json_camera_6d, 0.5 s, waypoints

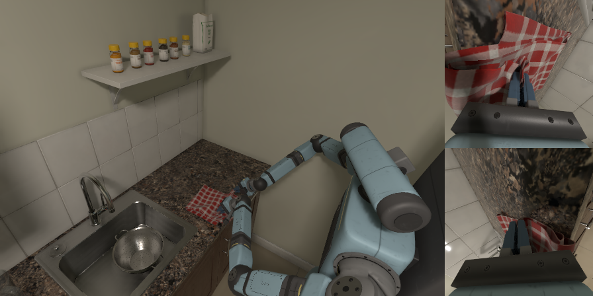R 87 244 1398, -68 28 67, 50 85 15, 3. L -9 338 1293, -67 37 65, -58 -81 -13, 3. Camera 1921, 6 -84 -54
{"right": {"position": [0.087, 0.244, 1.398], "rotation": [0.533, -0.435, 0.726, 0.498, 0.855, 0.147], "gripper": 0.003}, "left": {"position": [-0.009, 0.338, 1.293], "rotation": [-0.474, 0.459, -0.751, -0.577, -0.807, -0.129], "gripper": 0.003}}

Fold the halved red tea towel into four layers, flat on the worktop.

{"right": {"position": [0.081, 0.211, 1.372], "rotation": [0.503, -0.449, 0.739, 0.515, 0.842, 0.162], "gripper": 0.000}, "left": {"position": [-0.010, 0.300, 1.254], "rotation": [-0.564, 0.490, -0.665, -0.548, -0.824, -0.142], "gripper": 0.000}}
